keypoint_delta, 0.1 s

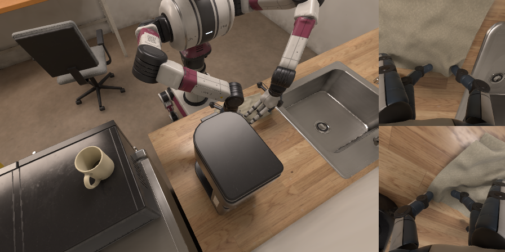R 136 794 464, 0 100 0, 46 0 89, 35, tips 0 -27 145, 23 100 132, 0 26 146, -23 102 129. L 333 794 542, -1 100 -1, 89 1 46, 37, tips 0 28 145, 23 -99 132, 0 -26 147, -23 -103 129. Camera 1723, -4 86 51, 100 5 0

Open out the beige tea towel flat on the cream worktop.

R499501497497500496501500504t500497500i500503497m500500500r500500500 L504502502504500502496500497t500503501i500497497m500499500r500500500
